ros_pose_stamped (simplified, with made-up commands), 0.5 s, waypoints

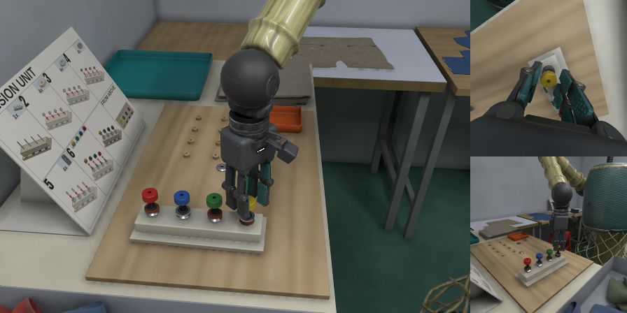R 621 295 909, 0 0 -100, 38 93 0, 36. Base. Camera 374 843 1426, 36 -73 -58, -90 -44 0
pose: {position: {x: 0.6208, y: 0.2954, z: 0.9087}, orientation: {x: 0.193, y: 0.981, z: -0.001, w: 0.000}}
gripper: {position: 0.0355}
base: {forward: 0.0000, left: 0.0000, turn_left: 0.000}

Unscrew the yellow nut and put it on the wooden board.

pose: {position: {x: 0.6213, y: 0.2953, z: 0.9093}, orientation: {x: 0.439, y: 0.899, z: -0.002, w: 0.001}}
gripper: {position: 0.0175}
base: {forward: 0.0006, left: 0.0000, turn_left: 0.000}
